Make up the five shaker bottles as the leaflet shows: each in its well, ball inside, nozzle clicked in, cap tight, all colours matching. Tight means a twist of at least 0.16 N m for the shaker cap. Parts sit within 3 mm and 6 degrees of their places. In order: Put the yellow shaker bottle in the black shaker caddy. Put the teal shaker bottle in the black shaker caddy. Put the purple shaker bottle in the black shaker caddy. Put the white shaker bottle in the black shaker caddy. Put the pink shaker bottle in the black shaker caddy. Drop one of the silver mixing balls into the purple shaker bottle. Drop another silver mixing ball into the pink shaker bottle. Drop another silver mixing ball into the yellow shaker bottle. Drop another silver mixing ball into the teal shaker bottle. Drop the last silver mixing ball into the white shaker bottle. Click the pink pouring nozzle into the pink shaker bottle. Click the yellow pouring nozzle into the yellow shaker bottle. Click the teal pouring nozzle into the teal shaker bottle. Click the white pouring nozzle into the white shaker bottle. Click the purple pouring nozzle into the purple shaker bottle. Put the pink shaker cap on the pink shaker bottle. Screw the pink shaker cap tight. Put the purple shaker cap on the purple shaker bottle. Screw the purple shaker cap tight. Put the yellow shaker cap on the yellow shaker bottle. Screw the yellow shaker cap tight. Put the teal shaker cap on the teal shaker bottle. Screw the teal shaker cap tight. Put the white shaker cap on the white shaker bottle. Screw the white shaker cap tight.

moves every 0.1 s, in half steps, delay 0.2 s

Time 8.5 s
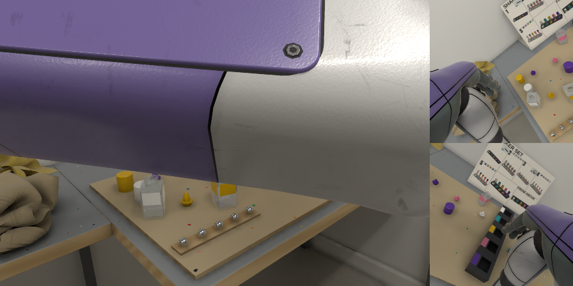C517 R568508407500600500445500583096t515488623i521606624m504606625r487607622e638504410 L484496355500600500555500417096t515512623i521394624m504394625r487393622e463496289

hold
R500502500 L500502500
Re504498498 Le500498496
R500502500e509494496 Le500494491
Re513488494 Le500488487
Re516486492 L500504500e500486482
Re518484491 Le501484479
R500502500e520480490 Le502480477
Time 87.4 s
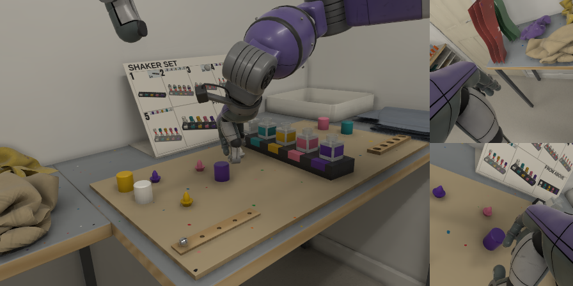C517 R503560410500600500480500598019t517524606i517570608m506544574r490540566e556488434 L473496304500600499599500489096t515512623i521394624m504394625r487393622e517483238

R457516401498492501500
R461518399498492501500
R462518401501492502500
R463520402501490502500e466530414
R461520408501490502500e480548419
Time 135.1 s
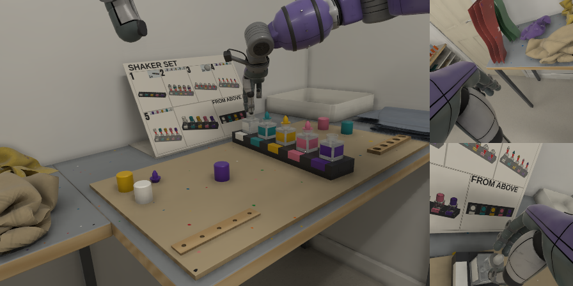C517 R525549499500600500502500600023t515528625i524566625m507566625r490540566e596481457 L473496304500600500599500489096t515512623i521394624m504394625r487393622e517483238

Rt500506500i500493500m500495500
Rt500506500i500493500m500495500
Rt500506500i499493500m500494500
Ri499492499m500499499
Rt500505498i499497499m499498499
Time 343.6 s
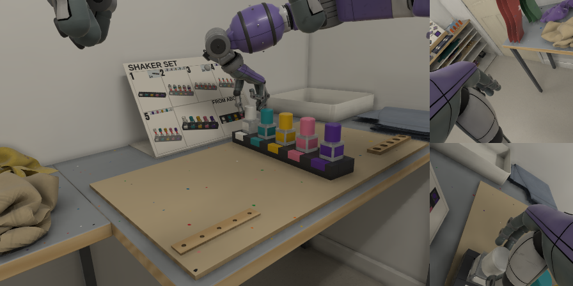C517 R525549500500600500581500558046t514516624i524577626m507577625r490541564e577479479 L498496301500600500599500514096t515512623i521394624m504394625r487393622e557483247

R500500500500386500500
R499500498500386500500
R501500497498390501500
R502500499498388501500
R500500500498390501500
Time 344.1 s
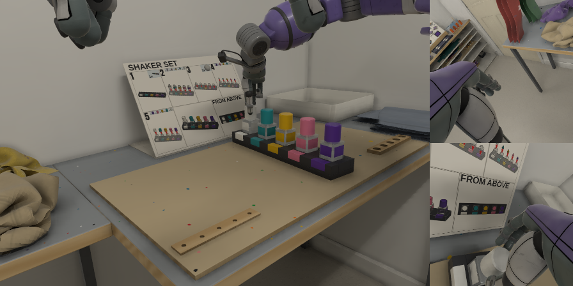C517 R525549499500600500494500600046t514516624i524577626m507577625r490541566e600480487 L498496301500600500599500514096t515512623i521394624m504394625r487393622e558483247

R501500502500390500500
R499500503498394501500t501504500i500496500m500496500
R502502504498408501500t501509500i500490500m500490500
R500500504498416501500t500512500i500487500m500488500
R499500503499434503500t500511500i500494500m500493500
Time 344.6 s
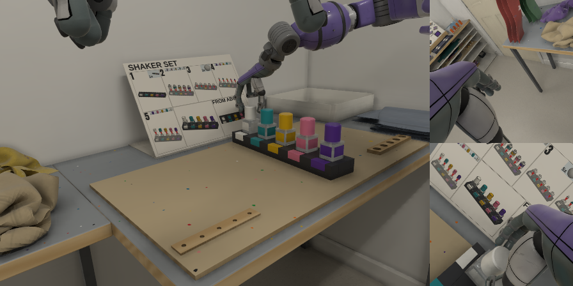C517 R525549499501600500414501552042t515518624i524575626m507575625r490541566e620484489 L498496301500600500599500514096t515512623i521394624m504394625r487393622e558483247

R499498503499464503500t500499500m500499499
Rt499505498i499496498m500497498
Rt499512497i499492498m499493497r500500497
Rt499519495i498491497m499491497
R500500500i499491498r500500497
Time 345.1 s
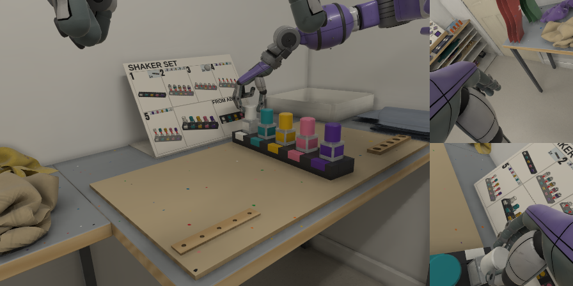C517 R525549499500600500401500516030t517523624i524568625m507568625r490541566e621484488 L498496301500600500599500514096t515512623i521394624m504394625r487393622e557483247

Rt499518495i499491498m500491497r500500497
R500500500500510500500
R500502500500540500500r500500497
R499502498497566499500r500501497
R499502498499582498500
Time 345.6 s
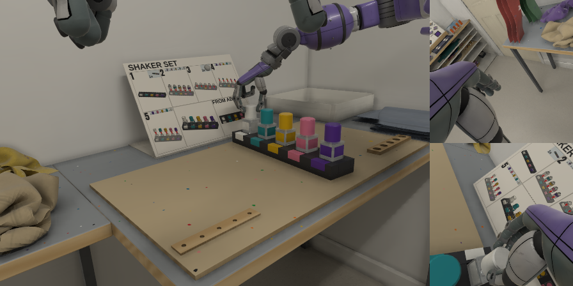C517 R525549499500600500403500522028t515524624i524567625m506568625r490541561e621484488 L498496301500600499599500514096t515512623i521394624m504394625r487393622e557483247

R497502499500594500500t504518496r500501497
R500502500501598502500
R501502502500598500500t509518496m499488497r500501498
R503502501500580500500t512518496e428484495
R500500500500474500500
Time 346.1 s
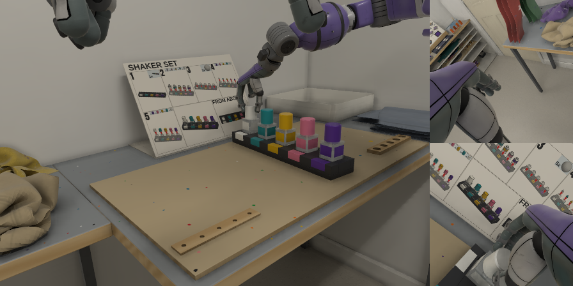C517 R524549499499600500445500584027t507525623i524564625m507570625r490542556e610483489 L498496301500600499599500514096t515512623i521394624m504394625r487393622e557483247

Rt515517496m499487496r500501500
hold
hold
R497500499500500500500
hold
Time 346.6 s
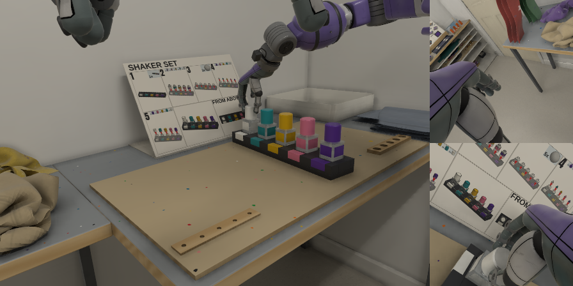C517 R525549499499600500442500582028t514524624i525565625m506568626r490543556e612483489 L499495301500600499599500514096t515512623i521394624m504394625r487393622e558483247

hold
Rt504511498i498495499m500494498
R500498500t500502500i500499500m500499500
Rt500499500i500501500m500501500
Rt500499500i500501500m500501500
R500498500t501498500i500502500m500502500
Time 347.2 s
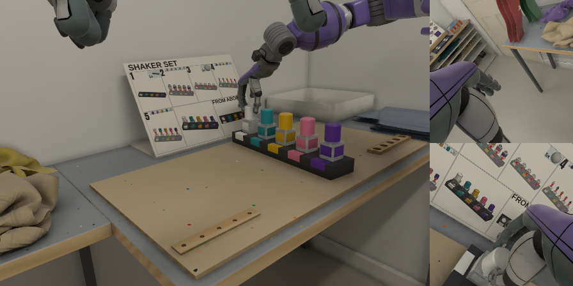C517 R525549499500600500442500582031t513523624i525567626m506570626r490543556e613483489 L498496301500600500599500514096t515512623i521394624m504394625r487393622e557483247

R500494500t501498500i500503500m500502500
R500478500t501493500i500510500m500507500r500499503
R500458500i499510500m500508499r500498506
R501432497m500506499r500497507
R503414492t501500500i499500500m500500499r500498506
R515412481t501496500i499504500m500504500r500499504
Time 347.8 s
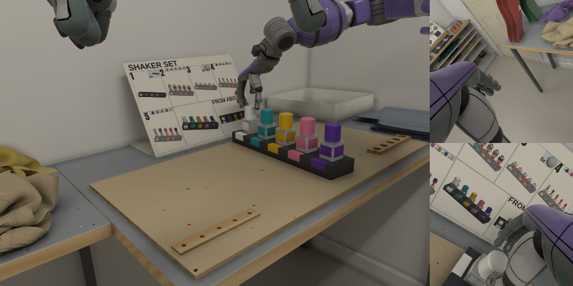C517 R525543499499600500442500582046t514516624i525577626m506578626r490542560e614482489 L498496301500600499599500514096t515512623i521394624m504394625r487393622e557483247

R530416470t501491500i500509500m500509500
R544428458t500485500i500515500m500515500
R556438450t500485500i500514500m500514500r500500501
R557448445
R551456450
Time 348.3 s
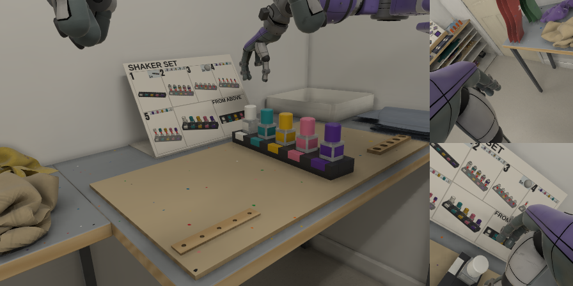C517 R530524493499600500442500582064t515508625i524587626m506587625r490540565e619481489 L498496301500600500599500514096t515512623i521394624m504394625r487393622e557483247

R536468460
R522480473
R511490486
hold
hold
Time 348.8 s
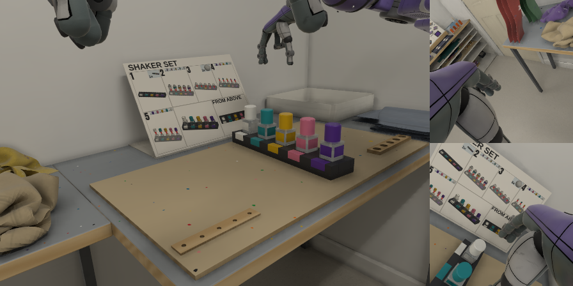C517 R541513482499600500442499582083t515497624i524595626m506596625r490540566e625482488 L498496301500600500599500514096t515512623i521394624m504394625r487393622e557483247

hold
hold
hold
hold
hold
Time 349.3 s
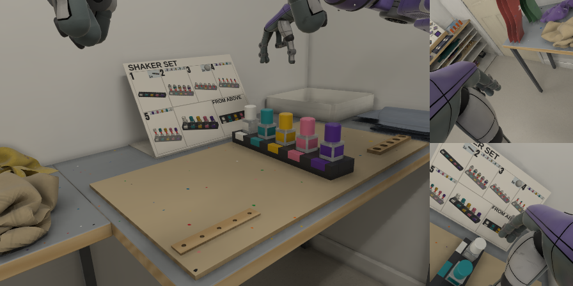C517 R542513481499600500442500582083t515497624i524595626m506596625r490540566e625482488 L498496301500600499599500514096t515512623i521394624m504394625r487393622e557483247

hold
hold
hold
hold
hold
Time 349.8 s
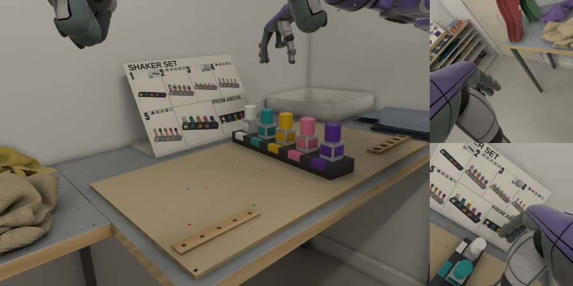C517 R542513481499600500442500582083t515497624i524595626m506596625r490540566e625482488 L498496301500600499599500514096t515512623i521394624m504394625r487393622e557483247

done
